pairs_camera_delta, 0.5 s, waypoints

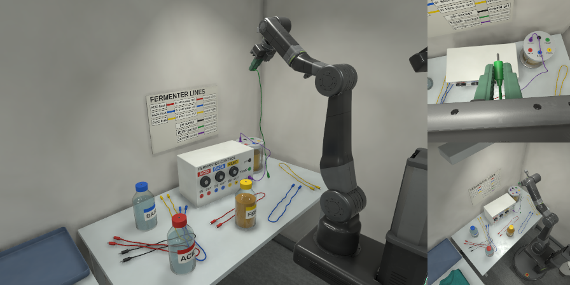R 190 -360 1239, -37 53 76, 81 -22 55, 12. Base. Camera 1537, -3 -94 -33

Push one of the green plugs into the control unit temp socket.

position x=+45 y=+69 z=-51 rotation rx=+0.0 ry=-10.6 rz=-3.4 grip=-12 | base forward=+0 left=+0 turn_left=+0.0
